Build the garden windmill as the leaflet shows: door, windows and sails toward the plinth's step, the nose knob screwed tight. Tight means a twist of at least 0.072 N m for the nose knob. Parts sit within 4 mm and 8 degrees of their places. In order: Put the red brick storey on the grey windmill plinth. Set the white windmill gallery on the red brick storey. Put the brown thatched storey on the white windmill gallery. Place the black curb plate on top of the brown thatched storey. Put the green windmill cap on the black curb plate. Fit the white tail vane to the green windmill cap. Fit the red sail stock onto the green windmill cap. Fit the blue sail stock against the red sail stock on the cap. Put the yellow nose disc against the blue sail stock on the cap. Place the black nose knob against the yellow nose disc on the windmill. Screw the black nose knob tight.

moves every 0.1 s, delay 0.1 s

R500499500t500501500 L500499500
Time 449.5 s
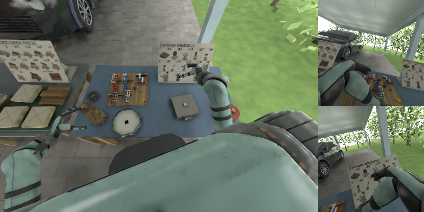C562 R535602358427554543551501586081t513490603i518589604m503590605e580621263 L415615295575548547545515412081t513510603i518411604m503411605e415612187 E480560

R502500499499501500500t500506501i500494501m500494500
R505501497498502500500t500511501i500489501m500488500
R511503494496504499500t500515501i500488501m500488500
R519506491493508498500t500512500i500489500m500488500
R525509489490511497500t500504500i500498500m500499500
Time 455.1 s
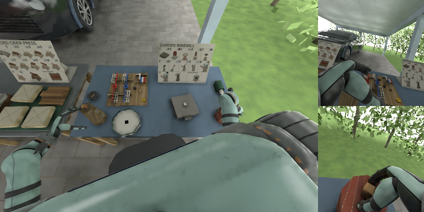C562 R622656330520591535585501448047t513509605i518569606m504569605e582620252 L415615296575548547545515412081t513510603i518411604m503411605e415612187 E480560

Rt500504500i500495500m500495500
Rt500504500i500495500m500495500
Rt500504500i500494500m500495500
Rt500504500i500494500m500495500
Rt500504500i500493500m500495500
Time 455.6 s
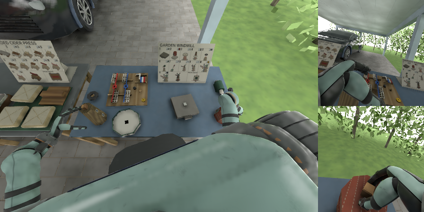C562 R622656330520591535585501448035t513515605i518562606m504563605e582620252 L415615296575548547545515412081t513510603i518411604m503411605e415612187 E480560

Rt500505500i500493500m500495500
Rt500505500i500493500m500495500
Rt500505499i500498499m500495500
Rt500506500i500499499m500495500
R499499501m500497500
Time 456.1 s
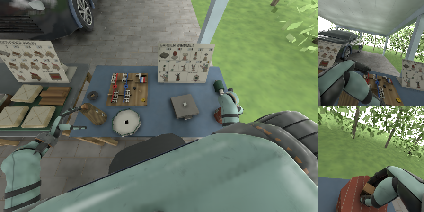C562 R622656330520591535585501448023t513520605i518556606m504556605e582620252 L415615296575548547545515412081t513510603i518411604m503411605e415612187 E480560

Rt500504499i500494499m500498499 L500499500
Rt501514496i499487497m500495498
Rt502523491i499481494m500491496
Rt502523491
Rt502524490i499482493m500491496
R500497500t502517494i500486495m500494497
R500494500
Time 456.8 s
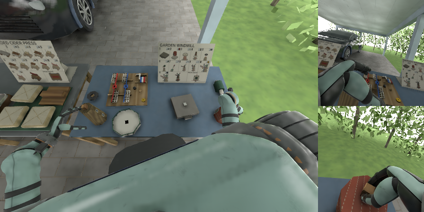C562 R622656330520591535585501448018t513524604i517554605m503555605e582620252 L415615295575548547545515412081t513510603i518411604m503411605e415612187 E480560

R499489500t502519494i500486495m500493498
R499485499t503522492i499484494m500493497
R499485498t503525490i499483493m500492497
R499484498t504526490i499482493m501491497
R500487499
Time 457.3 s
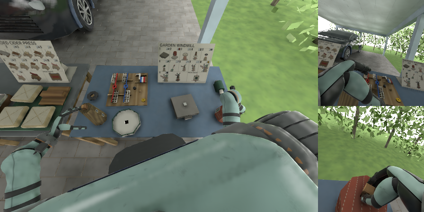C562 R622650330520591535585501448018t512523604i518554605m503555605e580621252 L415615295575548546545515412081t513510603i518411604m503411605e415612187 E480560

R500491500
hold
hold
hold
R499496500500498500500
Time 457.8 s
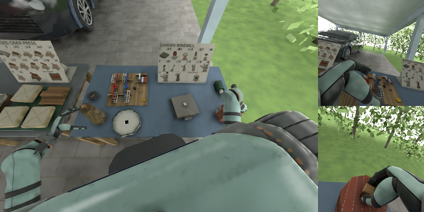C562 R622648330520591535585501448018t512523604i518553605m504555605e579621253 L415615295575548546545515412081t513510603i518411604m503411605e415612187 E480560

R499495501500496500500
R498493502500492500500e513495492
R498490504500488500500
R498488505500485500500
R497488505499483499500
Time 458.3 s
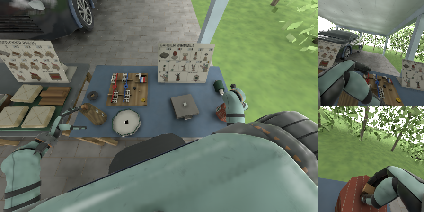C562 R621645332515591538592501461018t512523604i518553605m504555605e584619250 L415615295575548546545515412081t513510603i518411604m503411605e415612187 E480560

R496487506499482499500t505526489m500491496
R497487506500482500500e526484488
R497487506500482500500
R497487506500482500500
R497487506499482500500
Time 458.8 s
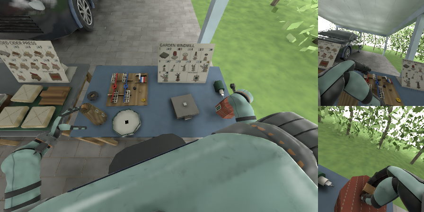C562 R618640335503592539600499495018t513523604i518554605m504554605e597612244 L415615295575548546545515412081t513510603i518411604m503411605e415612187 E480560

R497487506499481500500e526479492
R497487506500481500500e526476493
R497487507500482501500e523477494
R495486507500482501500e520478497
R490486508500482500500e519479499
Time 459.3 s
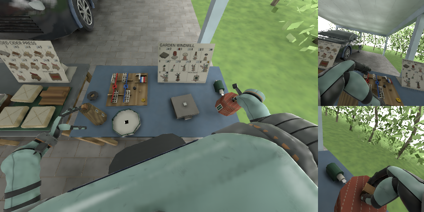C562 R616635338490592537596500527018t513523604i518554605m504554605e610601240 L415615295575548547545515412081t513510603i518411604m503411605e415611187 E480560

R484485511500482500500e516482504
R477485513500482500500e514486509
R471484515500482500500e512489514
R467484517500482500500e511490519
R465483519500482500500
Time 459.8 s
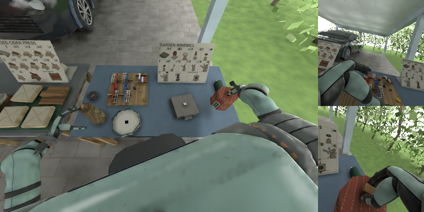C562 R605629343478593531581500558018t513523604i518554605m504554605e618592244 L415615295575548547545515412081t513510603i518411604m503411605e415611187 E480560

R465484518500482501500
R466486516500482501500
R467490512500482500500
R468495507500482500500
R469501503500482501500
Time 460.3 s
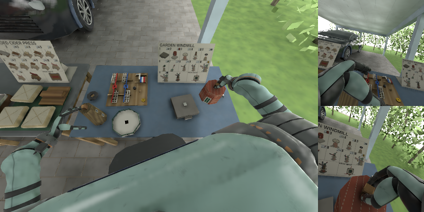C562 R586623351470593521557500582018t513523604i518554605m504554605e622588257 L415615295575548546545515412081t513510603i518411604m503411605e415612187 E480560

R471506500500482501500
R472509497500482500500
R471511496499482500500
R471511496499482501500
R471510496500482501500
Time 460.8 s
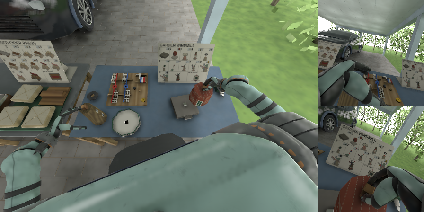C562 R568629350464593507522501598018t513523604i518554605m504554605e623587263 L415615295575548547545515412081t513510603i518411604m503411605e415612187 E480560

R472509496500482501500
R473511496500482501500
R474512496500484500500
R479511497500487500500
R485509498500490501500
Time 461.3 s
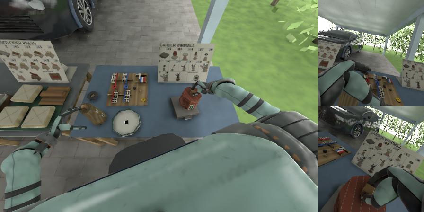C562 R554637347464593495489501599018t513523604i518554605m504554605e621588270 L415615295575548546545515412081t513510603i518411604m503411605e415611187 E480560

R492507499
R497504499500498500500
hold
hold
hold
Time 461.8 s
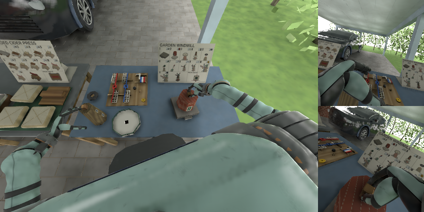C562 R551641346464593492482502598018t513523604i518554605m504554605e620589273 L415615295575548546545515412081t513510603i518411604m503411605e415611187 E480560

hold
R499497499
hold
R499496499
hold
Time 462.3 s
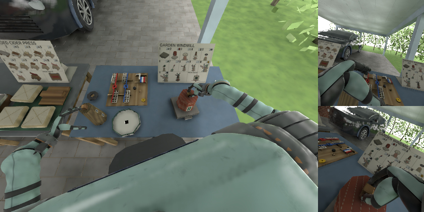C562 R551641346464593492482501598018t513523604i518554605m504554605e620589273 L415615295575548546545515412081t513510603i518411604m503411605e415612187 E480560

hold
hold
R500498499
R500499499500499500500
R500500499500498500500
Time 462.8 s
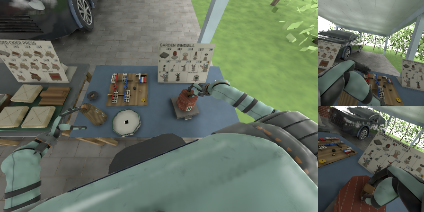C562 R551641346464593492482501598018t513523604i518554605m504554605e620589273 L415615295575548546545515412081t513510603i518411604m503411605e415611187 E480560

R500501500
R500502500501499500500
R500503499501498500500
R500503499
R500502500
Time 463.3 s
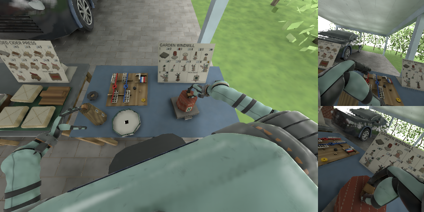C562 R551644346464593491478501598018t513523604i518554605m504554605e620589273 L415615295575548546545515412081t513510603i518411604m503411605e415612187 E480560

R500502499
R500503499
R500503499
R500502499
R500502499
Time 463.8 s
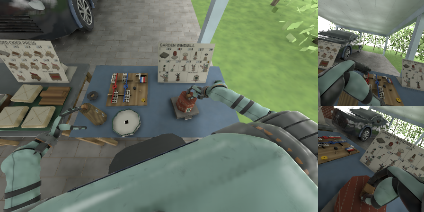C562 R551647346464593491478501598018t513523604i518554605m504554605e619591273 L415615295575548546545515412081t513510603i518411604m503411605e415612187 E480560

R500497499
hold
hold
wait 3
Rt504525491i499484494
R500499500t502512497i499492498m500496499
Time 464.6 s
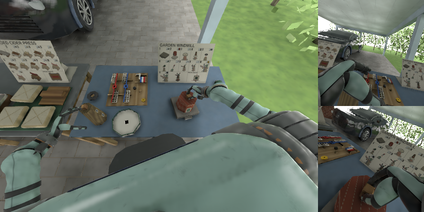C562 R551647346464593491478501598018t514523604i518554605m504554605e619591273 L415615295575548546545515412081t513510603i518411604m503411605e415612187 E480560

Rt500499500i500501500m500501500
hold
Rt500499500i500502500m500502500
Rt500499500i500502500m500502500
Rt500497500i500503500m500503500
Rt500492500i500509500m500509500
Rt499487500i500514500m500513500
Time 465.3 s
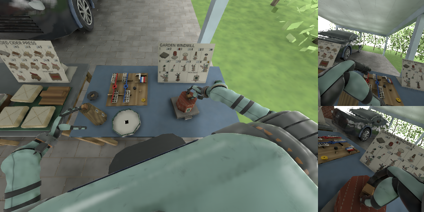C562 R552647346464593491478501598026t513519604i518557605m504558605e619591273 L415615295575548547545515412081t513510603i518411604m503411605e415612187 E480560

Rt499489500
Rt499494500
Rt500498500m499503500
hold
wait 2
R500496500
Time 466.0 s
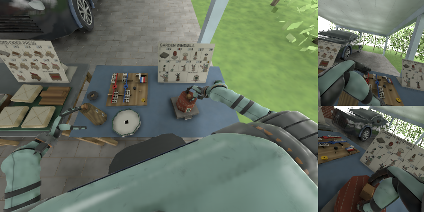C562 R552647346464593491478501598050t513508604i518571605m503571605e619591273 L415615295575548547545515412081t513510603i518411604m503411605e415612187 E480560

R501493500
R503488501
R506481501
R508473501
R507467501
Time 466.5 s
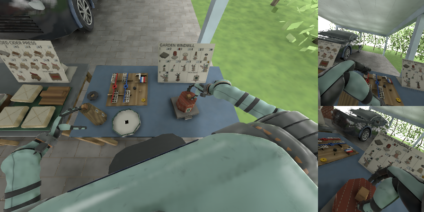C562 R554640347464593491478501598050t513508604i518571605m503571605e621587273 L415615295575548546545515412081t513510603i518411604m503411605e415612187 E480560

R505467500
R503470500
R502477500
R500484500
R499491500
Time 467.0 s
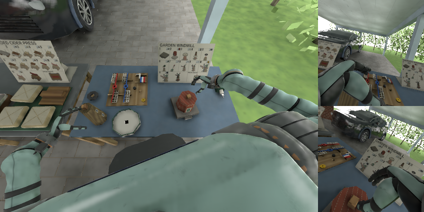C562 R556626347464593492478501598050t513508604i518571605m503571605e627574275 L415615295575548547545515412081t513510603i518411604m503411605e415612187 E480560

hold
R500498500
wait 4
R500499500
hold
hold
B500500502
B499502512
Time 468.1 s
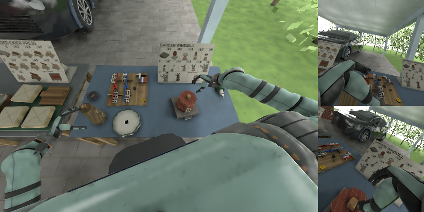C562 R556624347464593491478501598050t513508604i518571605m503571605e627573276 L415615295575548547545515412081t513510603i518411604m503411605e415612187 E480560

B497504528
B496506544
B495508554
B495509557
B495508554
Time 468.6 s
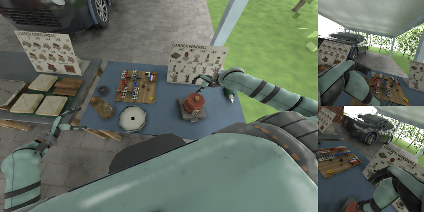C562 R556624347464593491478501598050t513508604i518571605m503571605e627573276 L415615295575548546545515412081t513510603i518411604m503411605e414611187 E480560

B496506543
B497504526
B499502513
B501501517
B502501532
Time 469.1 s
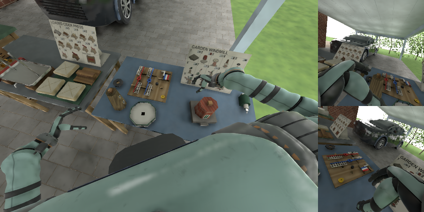C562 R556624347464593491478501598050t513508604i518571605m503571605e627573276 L415615296575548547545515412081t513510603i518411604m503411605e415612187 E480560

B503501544
B504502547
R499499500 B503502541
B502501526
hold
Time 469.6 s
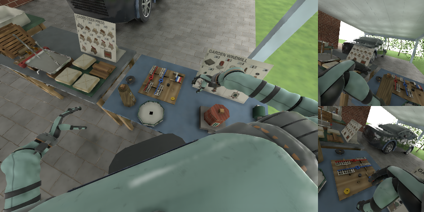C562 R556624347464593491478501598050t513508604i518571605m503571605e627573275 L415615295575548546545515412081t513510603i518411604m503411605e415611186 E480560

hold
hold
hold
hold
hold
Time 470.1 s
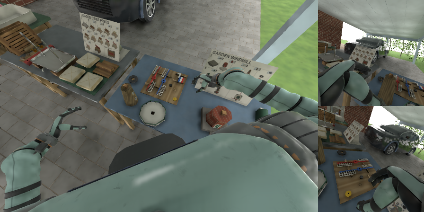C562 R556624347464593491478501598050t513508604i518571605m503571605e627573276 L415615295575548547545515412081t513510603i518411604m503411605e415612187 E480560

R498500499501498500500t500506500i500495500m500495500 L502501501500501502500t500495501i500505501m500505500
R496501498502496499500 L505503501501502504500t500490501i500510501m500511500
R493504498503492499500m500495500 L510505503502503507500t500489501i500512501m500512500
R490507499504489499500t500504500i500495500m500495500 L515508505503505510500t500487500i500512500m500512500
R487509499506486498500t500504500i500495500m500495500 L519512507503507513500t500489500i500511500m500512500
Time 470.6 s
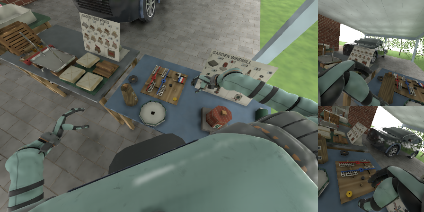C562 R554626347466594492472498596041t513513604i518566605m503566605e627574277 L418617296573552545542519411069t513502605i518420606m503420605e416612188 E480560

R485510499506484498500t500502500i500498500m500499500 L521514508503508515500t500489500i500511500m500512500
R484511499506483498500t501511498i499493499m500496499 L522515508503509516500t500488500i500511500m500512500
R484511498506483498500t500501500i500498500m500499500 L522515508503510516500t500495500i500502500m500501500e508507511
R485510497506483498500t500509498i500493498m500496499 L523515507503510515500t501486498i500507499m500503499
R486510497506483497500t499497501i500502501m500500501 L524515507502510514500t500499500i500503500m500503500
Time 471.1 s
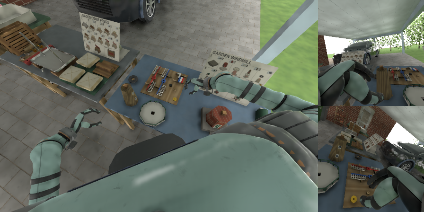C562 R547633346472596493444490582027t513521604i518559605m503561605e624576282 L429626301562569538519534408038t513486605i518436606m504435605e420616193 E480560

R486509498505483497500i500502500m500501500 L523514508502511514500t500497500i500504500m500503500
R485509498505483498500i500504501 L521514508501511514500t501489498i500510498m500507499
R484509498505482498500e490512511 L521514508501511514500t500499500i500501500m500501500
R485509498505482497500 L521513508501512514500t500502500i500498500m500501500
R485510497505482497500 L522514507500513514500e501504519
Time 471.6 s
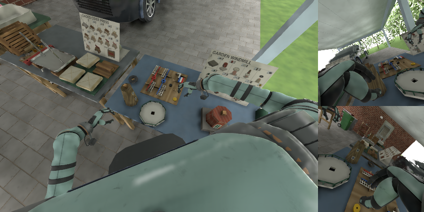C562 R540639345479598495419485558031t512518605i518561605m503562605e619580289 L442636305548583529490538408022t514476603i518444604m504440605e421619200 E480560

R484509498504483497500 L523514507499512513500
R485509498504483497500 L523514507499512513500
R485509497504482497500 L523515507499513513500
R484509497503482497500 L523515507498514512500
R484509497503483497500 L522514508497514511500
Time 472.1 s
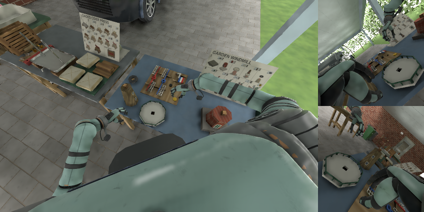C562 R533645345485599496405487529031t512518605i518561605m503562605e611587296 L453644309532593519462531413031t513482604i518438605m504439605e421621212 E480560

R485510497503483497500 L522514509497513511500
R485510496503482497500 L522514509497514511500e506501530
R485509496503482497500 L522514508496514511500
R485509497502483497500 L522514507496514510500
R485510497502482497500 L520513507496513509500
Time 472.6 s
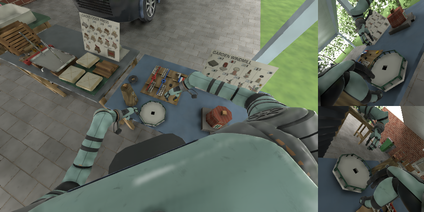C562 R525652344492600498401492491031t512518605i518561605m503562605e601592303 L466654314512599506432513428031t513482604i518438605m504439605e423621228 E480560

R484510497502482497500 L517511506496510508500
R484509497502482496500 L512506504497507505500
R485509498502483496500 L507503501499505503500
R486508498501485497500
R488507497501487497500
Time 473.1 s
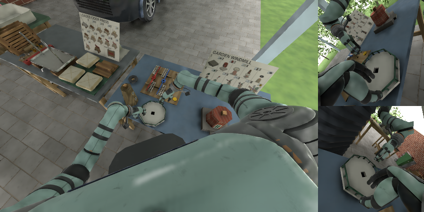C562 R517659344498600500410499457031t512518605i518561605m503562605e588595311 L474660317500600499420499441031t513482604i518438605m504439605e426619239 E480560

R492504497501490498500 L500498499
R495501498501494499500
hold
hold
hold
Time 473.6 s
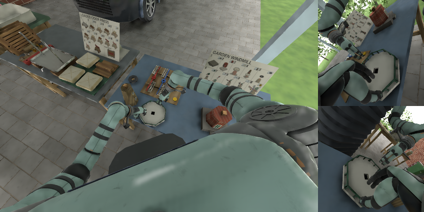C562 R513662344501600501418502443031t512518605i518561605m503562605e581596314 L474660317500600499419499441031t513482604i518438605m504439605e426619240 E480560

R499498499
hold
R499498498 L499498498
R499498498
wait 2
R500501499 L500500499
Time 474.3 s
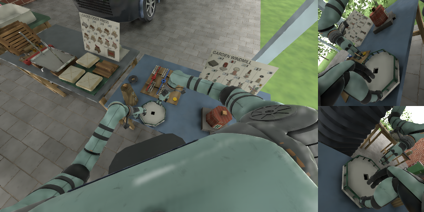C562 R513661343501600501418502443031t512518605i518561605m503562605e581596314 L474660317500600499419499441031t513482604i518438605m504439605e426619239 E480560

R500503499 L500503499
R500507499 L500508499e497498503
R500511499 L500512499e493496505
R500514499 L500515500e496498504
R500515499 L500516500500500500500
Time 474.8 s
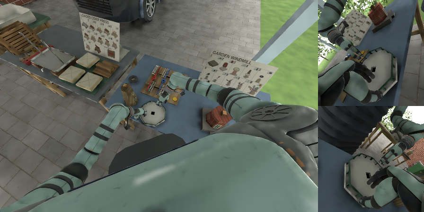C562 R513666343501600501418502443031t512518605i518561605m503562605e579598314 L474665317500600499419499441031t513482604i518438605m504439605e424619240 E480560

R500513499 L500514499
R500509499 L501510498
R500505499 L501505498
R500502499 L500502499
R500500499
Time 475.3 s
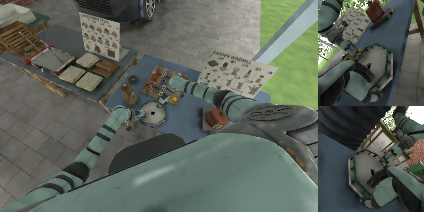C562 R513672343501600501418502443031t512518605i518561605m503562605e576600312 L474671317500600499419499441031t513482604i518438605m504439605e425619240 E480560

hold
Rt500504500i500497500m500498500 Lt500498500i500502500m500502500
Rt500506500i500495500m500496500 Lt500496500i500505500m500504500
Ri500494500m500496500 Lm500505500
Rt500505500i500494500m500496500 Lt500496500i500505500m500505500
Rt500504500i500494500m500496500 Lt500497500i500505500m500505500
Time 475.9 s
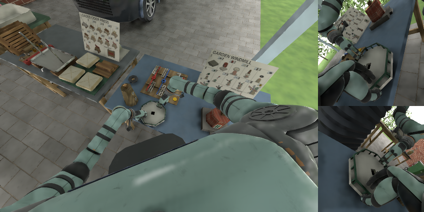C562 R513673343501600501418502443022t512523605i518556606m503558605e576601312 L474671317500600499419499441024t513479604i518443605m504443605e426619240 E480560

Rt500504500i500494500m500496500 Lt499497500i500505500m500505500
Rt500505500i500494500m500496500 Lt499497500i500505500m500505500
Rt500505500i500494500m500495500 Lt500497500i500505500m500505500
Rt500505500i500494500m500495500 Lt500496500i500505500m500505500
Rt500505500i500494500m500495500 Lt500496500i500505500m500505500
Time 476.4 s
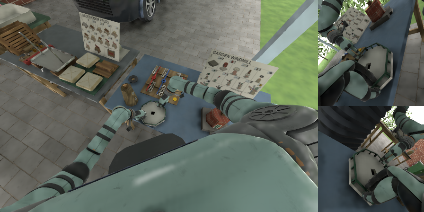C562 R513673343501600501418502443008t513529605i518548606m503552605e576601312 L474671317500600499419499441013t513475604i518450605m504450605e426619240 E480560

Rt500505499i500495499m500495500 Lt500496500i500505500m500505500
Rt500500499i500496499m500495500 Lt500496500i500505500m500505500
Ri500498499m500495500 Lt500496500i500505500m500505500
Rt500499500m500495500 Lt500496501m500500499
Rt500505499i499496499m500500499 Lt500497500i500501499m500499499
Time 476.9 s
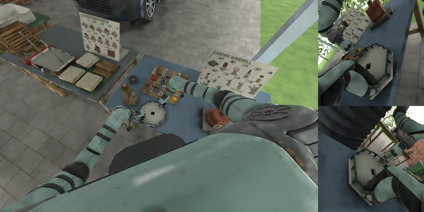C562 R513673343501600501418502443002t513530604i518545606m503545605e576601312 L474671317500600499419499441002t513470604i518455606m503456606e426619240 E480560

Rt501511497i499492497m500499498 Lt500495498i499506498m500503498
Rt502517494i499488495m501497497 Lt501489495i499509496m500506498
Rt502516494i499487495m501495498 Lt502484493i499512494m500507497
Ri498487494 Li499511495m500506498
R500497499 L500497499m501506498
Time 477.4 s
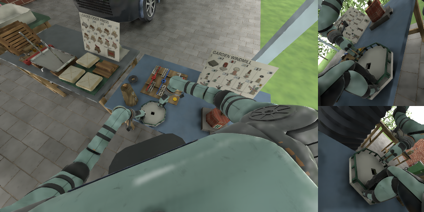C562 R513673343501600501417502444000t513533604i520544606m504545605e576601312 L474672317500600499419499441000t513468604i518458605m503457605e426619240 E480560

R500495499 L500495499
R500491499i500488495 L500492498i499512495
R500489499 L500490498
R500488498 L499488499
R499488498 L499488500
